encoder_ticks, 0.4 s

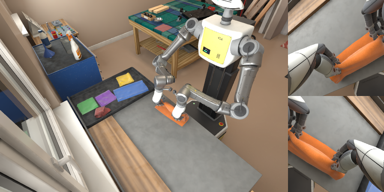R joints 41 22 -48 102 43 -104 58, 551 -55 64, -53 -5 -85, 84 9 -53, 5, tips 16 36 135, 24 58 135, 7 55 137, -11 52 132. L joints 38 32 -49 110 45 -103 71, 532 114 60, -52 -5 -85, -85 -8 52, 7, tips 16 -34 136, 27 -58 136, 7 -58 135, -11 -52 131. Torso joints 763. Base. Camera 1135 614 1061, -37 -59 -72, -81 59 -7
2516,2294,1499,3207,2532,859,2713,5,16,36,135,24,58,135,7,55,137,-11,52,132,2475,2408,1490,3305,2565,878,2853,7,16,-34,136,27,-58,136,7,-58,135,-11,-52,131,763,0,0,2048

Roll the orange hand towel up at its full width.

2559,2277,1494,3095,2598,879,2672,0,18,55,130,24,51,133,6,49,134,-11,51,131,2506,2398,1496,3218,2638,888,2829,0,18,-54,130,24,-48,133,6,-53,133,-11,-51,132,763,0,0,2048
